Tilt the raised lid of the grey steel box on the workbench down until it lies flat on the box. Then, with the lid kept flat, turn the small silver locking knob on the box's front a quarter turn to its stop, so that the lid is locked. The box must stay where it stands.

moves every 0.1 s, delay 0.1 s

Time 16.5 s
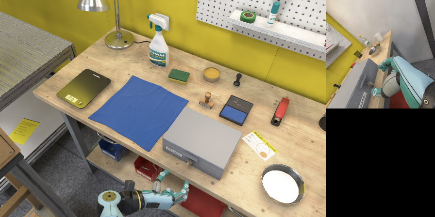C551 R510713346551526582583512445062t515508624i523585625m506585625r490540566l478539560e473653237

hold
hold
hold
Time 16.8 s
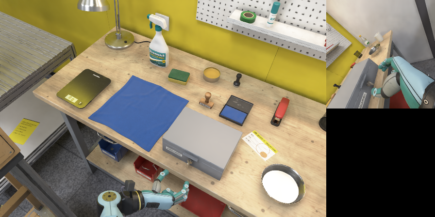C551 R510713346551526582583512445062t515508624i523585625m506585625r490540566l478539560e473653237

done
